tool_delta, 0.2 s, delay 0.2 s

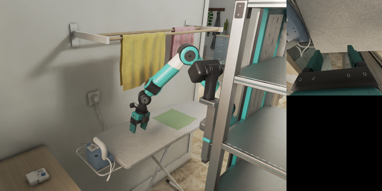R -19 617 1040, -18 98 -1, 71 13 69, 70. Camera 1627, 1 37 93, 100 -2 0

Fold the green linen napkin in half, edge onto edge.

R493603495495496500500
